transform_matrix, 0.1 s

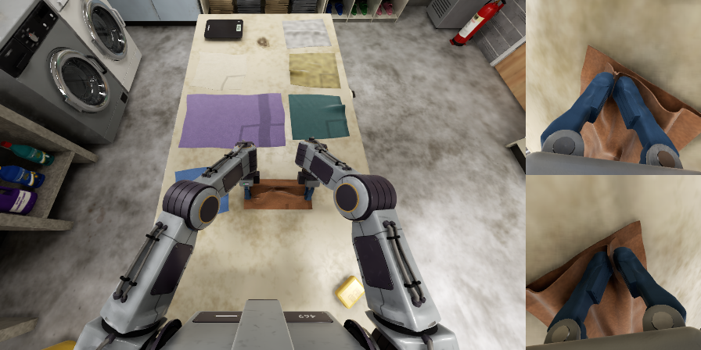R 382 -168 838, -60 1 -80, -80 1 60, 2. L 385 57 839, -60 0 -80, 80 0 -60, 1. Base. Head 0 69. Camera 216 0 1480, 36 0 -93, 0 -100 0
right matrix: -0.012 -0.799 -0.601 0.382 -1.000 0.009 0.009 -0.168 -0.001 0.602 -0.799 0.838; gripper: 0.002
left matrix: -0.005 0.801 -0.599 0.385 1.000 0.003 -0.005 0.057 -0.002 -0.599 -0.801 0.839; gripper: 0.001
base: 0.000 0.000 0.000
head: 0.002 1.200

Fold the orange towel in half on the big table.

right matrix: -0.004 -0.899 -0.438 0.379 -1.000 0.006 -0.003 -0.168 0.005 0.438 -0.899 0.839; gripper: 0.000
left matrix: -0.005 0.900 -0.435 0.381 1.000 0.007 0.003 0.058 0.006 -0.435 -0.900 0.839; gripper: 0.000
